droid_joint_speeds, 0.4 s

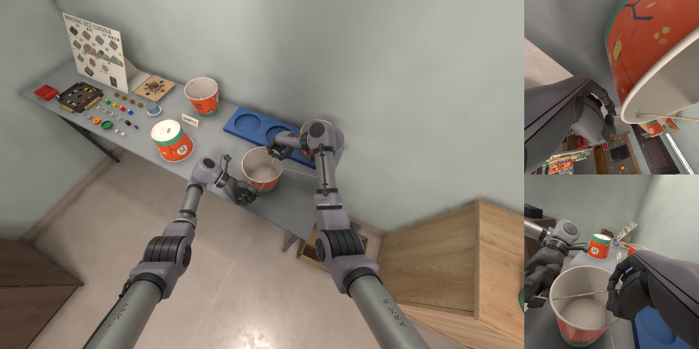R joints 42 -6 67 45 -84 -39, 636 -43 965, -12 40 -91, 60 76 25, 0, tips 14 42 108, 21 49 109, 5 45 62, -12 43 56, -28 40 51. L joints 38 2 31 -124 101 -113, 503 6 909, -33 -93 17, 16 12 98, 0, tips 13 -43 108, 21 -48 109, 5 -45 63, -12 -43 56, -28 -40 51. Torso joints 502. Base. Head 0 62. Camera 224 0 1596, 47 0 -88, 0 -100 0

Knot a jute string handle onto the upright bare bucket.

[0.06, 0.02, -0.12, 0.02, 0.05, -0.05, 1.00, 0.000, 0.000, 0.000, 0.000, 0.000, 0.000, 0.000, 0.000, 0.000, 0.000, 0.000, 0.000, 0.000, 0.000, 0.000, 0.01, 0.01, -0.07, -0.01, -0.03, -0.05, 1.00, 0.000, 0.000, 0.000, 0.000, 0.000, 0.000, 0.000, 0.000, 0.000, 0.000, 0.000, 0.000, 0.000, 0.000, 0.000, 0.000, 0.000, 0.000, 0.000, 0.00, 0.00]
